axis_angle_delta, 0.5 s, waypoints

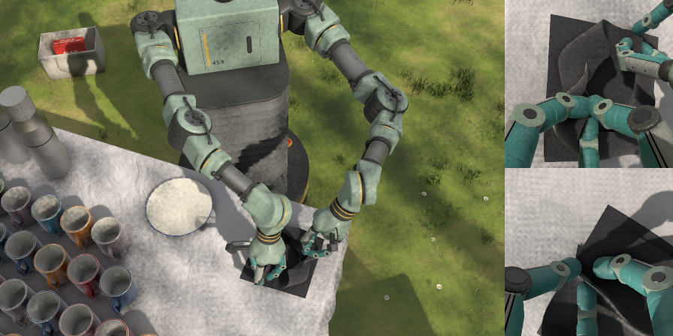R 686 -10 16, 27 -15 -95, -82 47 -31, 14, tips 0 -16 146, 14 5 145, -13 5 145. L 657 112 67, 19 -52 -84, 12 -83 54, 0, tips 0 5 147, 5 -3 143, -10 -6 146. Camera 1193 -53 1278, -56 4 -83, 15 99 -5

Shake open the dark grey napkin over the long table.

right position: -0.3 0.2 -0.4; rotation: -0.04 0.98 0.17 0.1; gripper: 0.0; thumb: 0.0 0.9 0.1; index: -0.5 0.0 0.2; middle: 0.4 0.0 0.2
left position: 0.0 0.0 0.0; gripper: 3.2; thumb: 0.0 -2.7 -2.1; index: -2.5 1.4 -2.2; middle: 3.3 1.9 -2.8
